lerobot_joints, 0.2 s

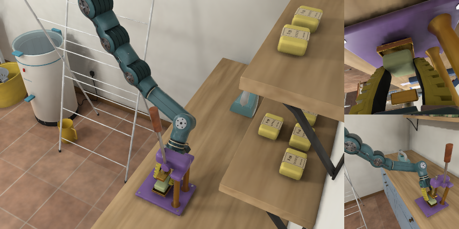R joints 12 36 -1 39 -42 -71 92, 468 -296 59, -1 -64 -77, 100 -1 0, 43. Torso joints 449. Camera 838 -987 1110, -33 66 -67, 88 47 2
{"j1.pos": 12.1, "j2.pos": 35.5, "j3.pos": -0.6, "j4.pos": 39.3, "j5.pos": -41.9, "j6.pos": -70.6, "j7.pos": 91.6, "grip.pos": 47, "t1.pos": 449.4}

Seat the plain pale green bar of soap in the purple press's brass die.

{"j1.pos": 12.2, "j2.pos": 36.8, "j3.pos": -2.0, "j4.pos": 37.0, "j5.pos": -42.5, "j6.pos": -68.6, "j7.pos": 93.2, "grip.pos": 37, "t1.pos": 449.4}
